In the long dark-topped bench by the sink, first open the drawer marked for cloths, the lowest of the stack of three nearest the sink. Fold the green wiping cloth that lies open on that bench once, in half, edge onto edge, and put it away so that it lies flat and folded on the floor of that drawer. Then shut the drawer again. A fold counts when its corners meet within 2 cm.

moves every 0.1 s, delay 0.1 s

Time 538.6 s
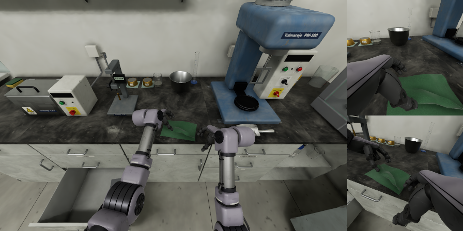C545 R536643347457590496500505600078t515500625i525593625m505594626r489540566l473537560e545640255 L498647381558581500500500400078t515500624i525407625m505406625r489460566l473463560e465613275 E500546

hold
hold
hold
hold
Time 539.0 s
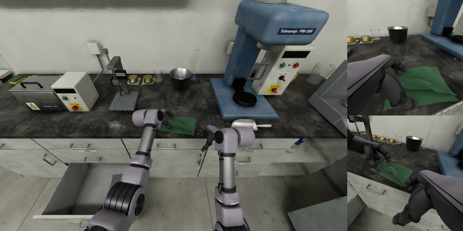C545 R536644346457590496500505600078t515500625i525593625m505594626r489540566l473537560e545640255 L498647380558581500500500400078t515500624i525407625m505406625r489460566l473463560e465613276 E500546

hold
hold
hold
hold
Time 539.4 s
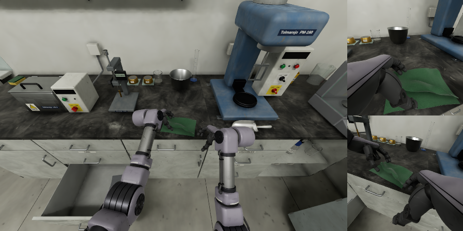C545 R536644346457590496500505600078t515500625i525593625m505594626r489540566l473537560e545640255 L498647381558581499500500400078t515500624i525407625m505406625r489460566l473463560e465613276 E500546

hold
hold
R494498511501500503500 L502501503501500500500
R489496524501500506500 L503502506503500500500
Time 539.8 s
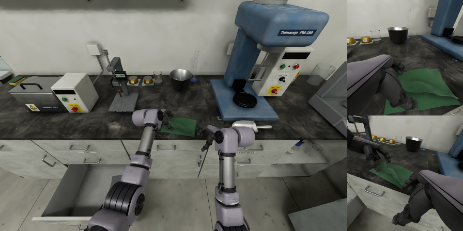C545 R536644346457590496500505600078t515500625i525593625m505594626r489540566l473537560e545640255 L498647381558581500500500400078t515500624i525407625m505406625r489460566l473463560e465613275 E500546

R485495534502500507500 L504502508504500500500
R484495535502501508500 L504502508504500500500
R483495535502501509500 L504503506503500500500
R482496535502500509500 L503505505503500500500
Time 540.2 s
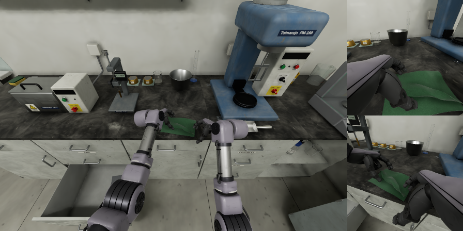C545 R530642358448586497500503600078t515500625i525593625m505594626r489540566l473537560e546634262 L499648384558581503499505400078t515500624i525407625m505406625r489460566l473463560e466611276 E500546

R481499532503500507500 L502505504
R480505527502501505500 L501505502
R479511519501501503500 L500505500
R480516512 L500506500
